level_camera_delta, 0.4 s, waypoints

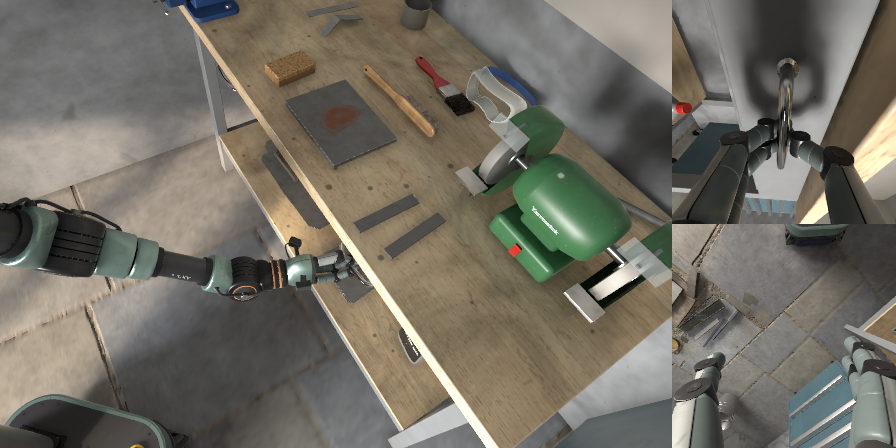R -7 666 -373, 0 100 0, 23 0 97, 126, tips 0 -75 146, 12 74 147, -12 74 147. L 112 818 417, 98 3 22, 3 -100 2, 0, tips 0 3 144, 12 0 144, -12 -3 146. Camera 870, 8 84 53, 100 -9 0

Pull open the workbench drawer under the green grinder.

R496499498500500500500 L442501464498502502500t500475483i500518489m500521488
